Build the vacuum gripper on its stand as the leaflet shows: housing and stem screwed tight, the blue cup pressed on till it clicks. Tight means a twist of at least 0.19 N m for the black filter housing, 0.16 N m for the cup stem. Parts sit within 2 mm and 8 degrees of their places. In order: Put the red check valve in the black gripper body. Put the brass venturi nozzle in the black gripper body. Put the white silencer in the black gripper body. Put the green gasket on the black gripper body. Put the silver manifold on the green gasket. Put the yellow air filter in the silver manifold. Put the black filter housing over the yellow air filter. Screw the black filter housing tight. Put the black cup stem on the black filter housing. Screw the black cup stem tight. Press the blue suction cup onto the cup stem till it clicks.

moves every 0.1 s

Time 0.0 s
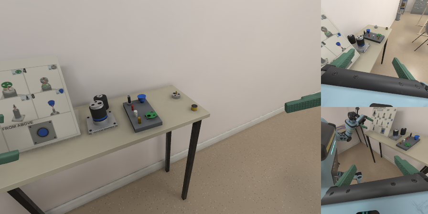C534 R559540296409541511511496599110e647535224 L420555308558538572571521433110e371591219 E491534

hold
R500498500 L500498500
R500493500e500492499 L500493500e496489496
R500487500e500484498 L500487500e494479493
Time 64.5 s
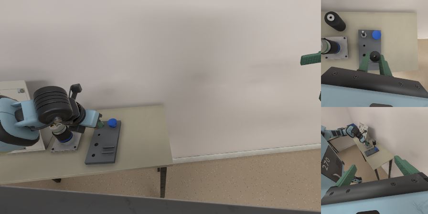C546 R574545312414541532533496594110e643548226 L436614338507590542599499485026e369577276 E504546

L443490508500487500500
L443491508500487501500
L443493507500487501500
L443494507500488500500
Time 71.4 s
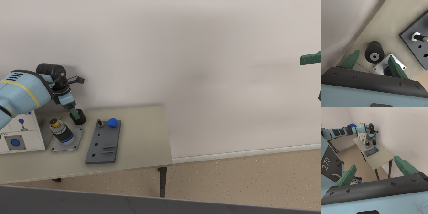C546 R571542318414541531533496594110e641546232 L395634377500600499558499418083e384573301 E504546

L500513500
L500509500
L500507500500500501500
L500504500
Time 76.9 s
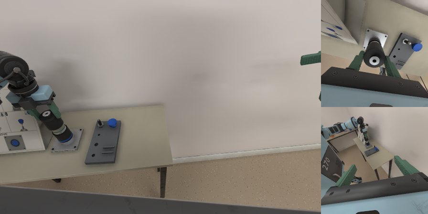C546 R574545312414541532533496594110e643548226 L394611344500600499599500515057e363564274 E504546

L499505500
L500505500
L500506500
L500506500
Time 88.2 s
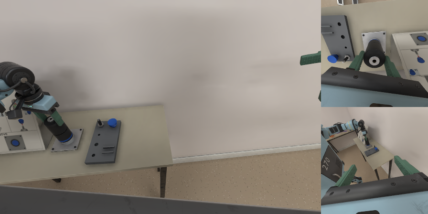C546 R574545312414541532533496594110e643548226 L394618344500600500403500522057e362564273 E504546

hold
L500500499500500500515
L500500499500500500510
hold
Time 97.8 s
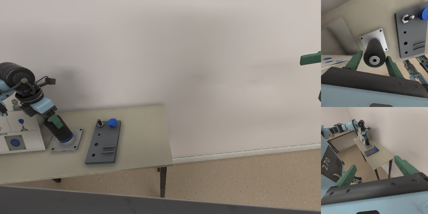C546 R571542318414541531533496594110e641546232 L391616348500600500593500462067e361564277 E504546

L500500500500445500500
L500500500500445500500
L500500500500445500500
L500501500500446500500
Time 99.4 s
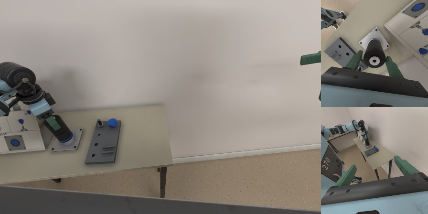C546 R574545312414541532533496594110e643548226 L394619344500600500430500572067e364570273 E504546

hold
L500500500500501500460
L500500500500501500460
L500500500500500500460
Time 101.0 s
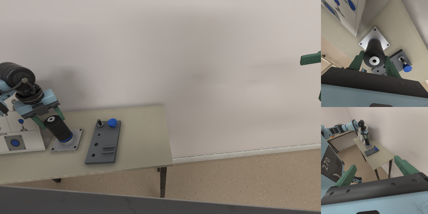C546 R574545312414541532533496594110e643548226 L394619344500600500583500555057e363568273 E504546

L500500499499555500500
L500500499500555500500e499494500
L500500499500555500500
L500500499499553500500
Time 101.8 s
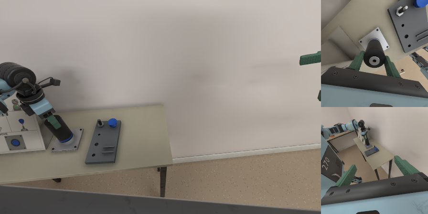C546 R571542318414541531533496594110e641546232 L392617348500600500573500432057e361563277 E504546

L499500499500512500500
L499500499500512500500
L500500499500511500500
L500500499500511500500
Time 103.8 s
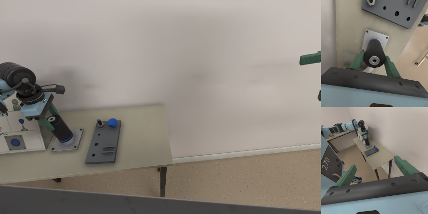C546 R571542318414541531533496594110e641546232 L392617348500600500516500401057e361563277 E504546

L500500499500501500500
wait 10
L500500499500501500514
L500500499500501500511
hold
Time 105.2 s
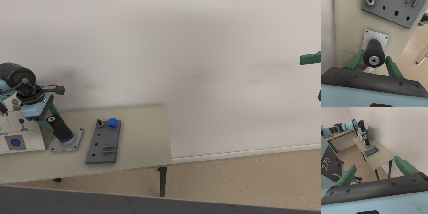C546 R571542318414541531533496594110e641546232 L392617348500600500515500401068e361563277 E504546

hold
L500498501
L500494500
L500488500
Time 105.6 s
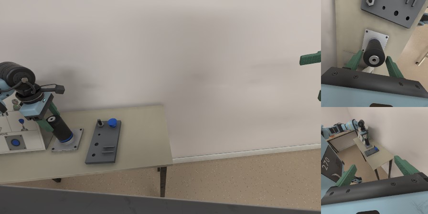C546 R571542318414541531533496594110e641546232 L392616348500600500515500401068e361563277 E504546

L500484500
L504484502
L510487505
L519493510499501500500
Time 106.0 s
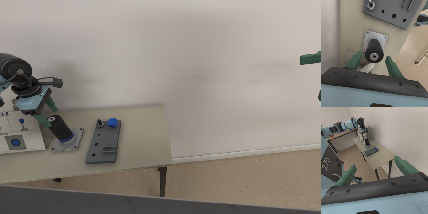C546 R571542318414541531533496594110e642546232 L393609349500600500515500401068e361561279 E504546

L529502515499502500500
L538511520500503500500
L542517521500503500500
L543520521500504500500
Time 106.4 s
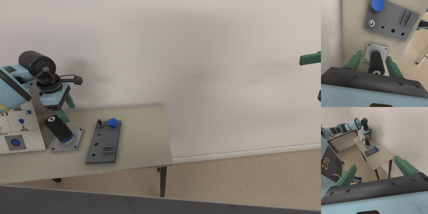C546 R571542318414541531533496594110e641546232 L408613356500600499511499401068e370566290 E504546

L541522520500504500500
L534524517
L526523513501502500500
L517520508
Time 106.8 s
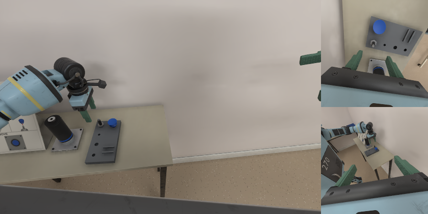C546 R571542318414541531533496594110e641546232 L423622363500600499507499400068e381572299 E504546

L508514504500501500500
L503508501
L500504500
hold
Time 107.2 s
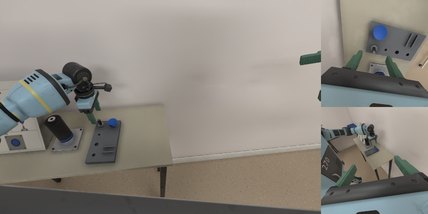C546 R571542318414541531533496594110e641546232 L426626365500600499506499400068e384574300 E504546

hold
hold
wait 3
L501503500501500500482
L501508500
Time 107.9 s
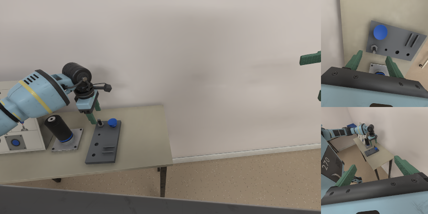C546 R571542318414541531533496594110e641546232 L426627365500600500506500400062e384574300 E504546

L501515500
L501521501501500501500
L500524501
L500524500
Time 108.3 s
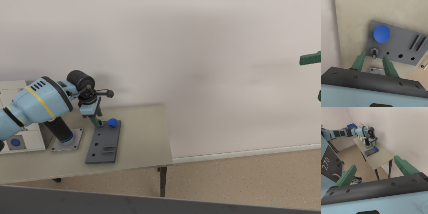C546 R571542318414541531533496594110e641546232 L426635365499600501506501400050e385577299 E504546

L500520500
L500515500
L500511500
L500508500
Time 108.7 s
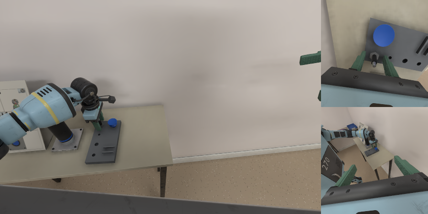C546 R571542318414541531533496594110e641546232 L426642365499600500506500400050e386580299 E504546

hold
L500501500
hold
L500500500
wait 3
L500500500500500500460
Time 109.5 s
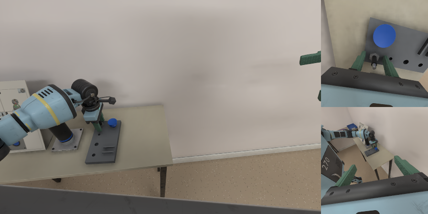C546 R571542318414541531533496594110e641546232 L426643365499600501506501400050e386580299 E504546

L500500500500500500460
L500500500500500500460
L500500500500500500470
hold
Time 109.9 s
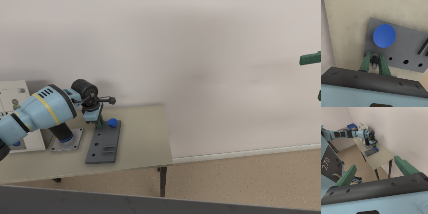C546 R571542318414541531533496594110e641546232 L426643365499600501506501400023e386580299 E504546

hold
L500497500
L500493500
L500488500500497500500
L500484500500492500500
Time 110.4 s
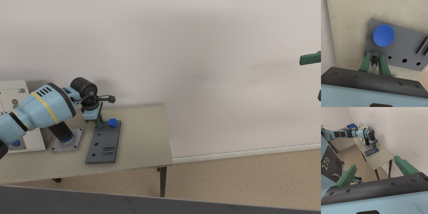C546 R571542318414541531533496594110e641546232 L426641365499600501507501400023e386579299 E504546

L498480500500484500500
L497477499500476499500
L495475497499470499500
L493474496499467500500
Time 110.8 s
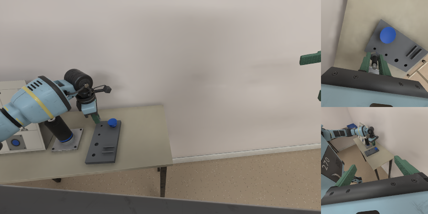C546 R571542318414541531533496594110e641546232 L425631364500600500539500408023e384576298 E504546

L490474496500466500500
L489476495500466500500
L488478494499465500500
L487480493499465500500
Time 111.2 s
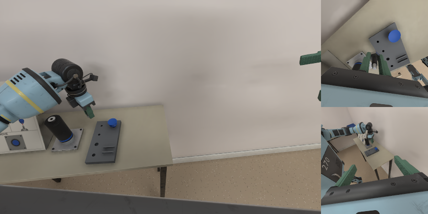C546 R571542318414541531533496594110e641546232 L420620362500600500579500439023e380574296 E504546

L486481493500465500500
L485482493500465500500
L484483492499465500500
L483484491499465500500
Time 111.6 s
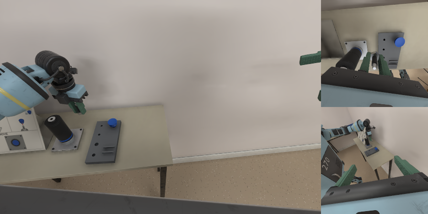C546 R571542318414541531533496594110e641546232 L413613359500600500599500487023e375571293 E504546

L482485491499465500500
L482486491499466500500
L481487491499466500500
L480487490500465500500
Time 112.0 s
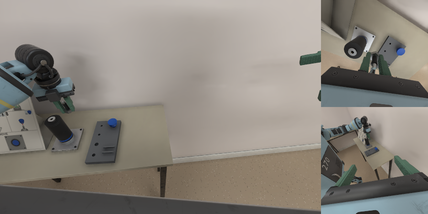C546 R571542318414541531533496594110e641546232 L405606355501600499593499538023e370569289 E504546

L478489489500465500500
L476491488499466500500
L477494489499469500500
L480499490499474501500
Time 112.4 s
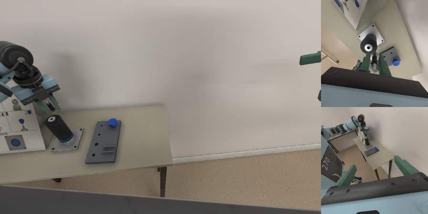C546 R571542318414541531533496594110e641546232 L396603350502600499563500578023e365567282 E504546

L486503493499480501500
L492506496500487500500
L497505498500493500500
hold
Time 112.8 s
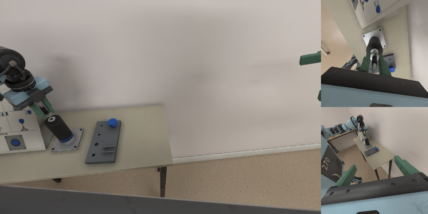C546 R571542318414541531533496594110e641546232 L391604348501600499545501589023e363566279 E504546

hold
hold
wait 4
L500501500
L500504500501500500500
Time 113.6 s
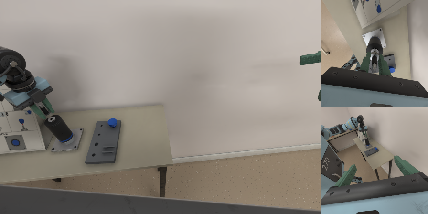C546 R571542318414541531533496594110e641546232 L392605348501600499545501589023e363566279 E504546

L500506500
L500506500
L500505500
L500505500
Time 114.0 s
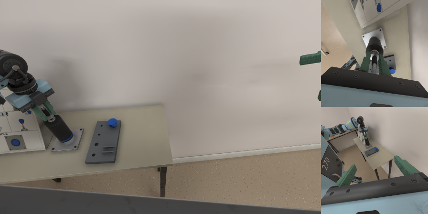C546 R571542318414541531533496594110e641546232 L392607348501600499545500590023e362567278 E504546

L500506500
L500506500
L500505500
L499505501
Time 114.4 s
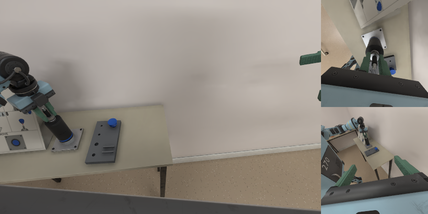C546 R571542318414541531533496594110e641546232 L391608348501600499545500590023e362568278 E504546

hold
L499500501
hold
hold
hold
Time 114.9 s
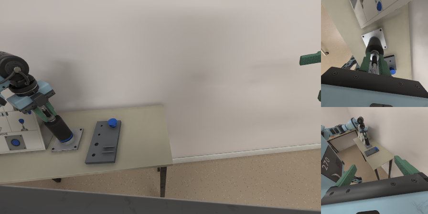C546 R571542318414541531533496594110e641546232 L392608348501600499545500589023e362568278 E504546

hold
hold
L499501500500522500500
L499501500501545499500
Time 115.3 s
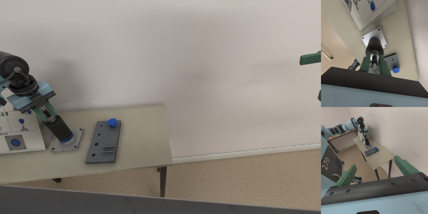C546 R571542318414541531533496594110e641546232 L392608348501600499563500578023e362567278 E504546

L499501500501554499500
L499501500501554499500
L499501501501555499500
L499501501501555499500
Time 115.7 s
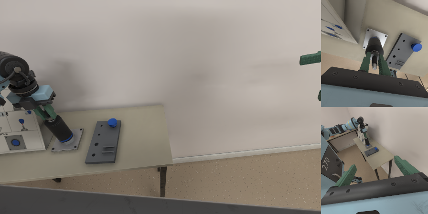C546 R571542318414541531533496594110e641546232 L391608348501600499600499508023e362566278 E504546

L499501501501554499500
L499501501501554499500
L499501501501555498500
L499501501501555498500
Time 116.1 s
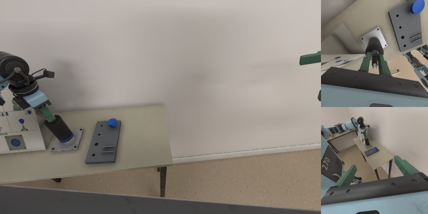C546 R571542318414541531533496594110e641546232 L391609348501600499574499433023e362565278 E504546

L499501501501554499500
L499501501501554499500
L499501501501554499500
L500501501501554499500
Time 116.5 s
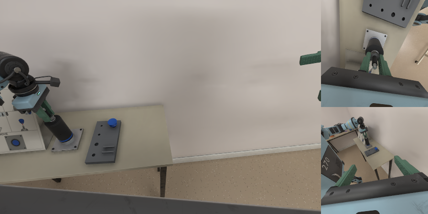C546 R571542318414541531533496594110e641546232 L391609348501600499503499400023e361564278 E504546

L500501501500555499500
L500501501500555499500
L500501500501554499500
L500501500501554499500
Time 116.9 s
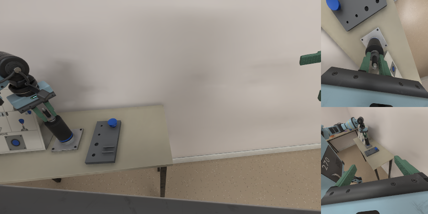C546 R571542318414541531533496594110e641546232 L391609348501600500430500428023e361563278 E504546

L500501500500555499500
L500501500500555499500
L500501500501555499500
L500501500500551498500
